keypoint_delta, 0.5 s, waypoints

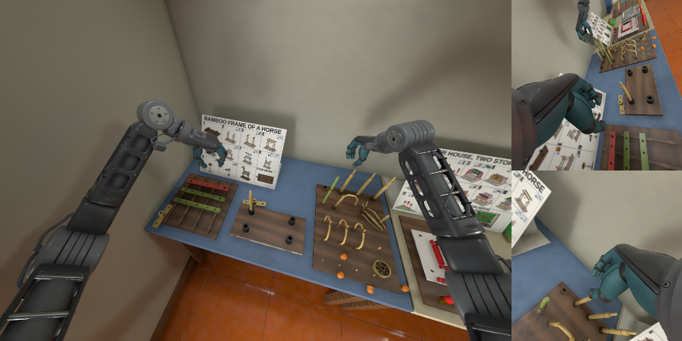R 371 469 449, 0 100 0, 0 0 100, 26, tips 15 26 124, 24 67 125, 7 67 125, -10 40 66. L -150 435 399, 0 100 0, -96 0 -26, 36, tips 15 -21 124, 24 -72 125, 6 -72 125, -10 -40 66. Base. Camera 715, 0 76 65, 100 0 0

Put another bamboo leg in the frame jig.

R542547511501499495501499504t500500500i500501500m500500500r500500499 L500500500504500501495500499t500499500i500500500m500501500r500500500
